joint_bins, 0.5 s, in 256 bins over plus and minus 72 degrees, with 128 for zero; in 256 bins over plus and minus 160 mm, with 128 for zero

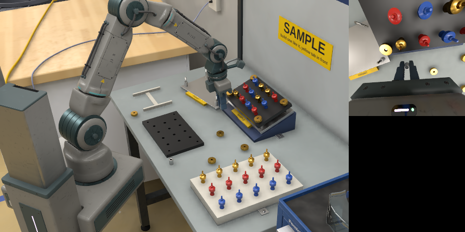R joints 19 30 -14 105 9 40 5, 511 -263 863, 9 -8 -99, -68 -74 0, 12. Torso joints 436. Base. Camera -816 -844 1782, 72 43 -55, 47 -88 -7

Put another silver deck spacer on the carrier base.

120 142 129 89 126 153 141 0 128 128 128 128
